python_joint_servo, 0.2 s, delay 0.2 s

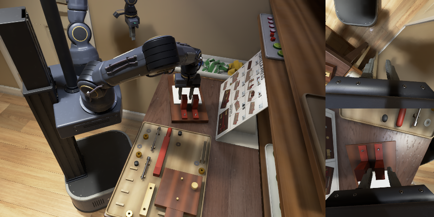R joints 38 41 47 107 -58 61 -29, 446 -238 877, 0 1 -100, -94 35 0, 38. L joints 0 11 -12 119 -23 48 3, 361 299 936, 0 -1 -100, 0 100 -1, 30. Torso joints 504. Base. Camera 1 -945 1601, 30 65 -70, 92 -39 3
right.servo_j([0.657, 0.708, 0.820, 1.864, -1.017, 1.064, -0.511])
right.gripper.move(0.038)
left.servo_j([0.000, 0.195, -0.210, 2.073, -0.401, 0.846, 0.058])
left.gripper.move(0.030)
torso.move(0.504)
base.move(0.000, 0.000, 0.000)

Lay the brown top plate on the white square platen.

right.servo_j([0.728, 0.605, 0.839, 1.890, -0.936, 1.064, -0.490])
right.gripper.move(0.101)
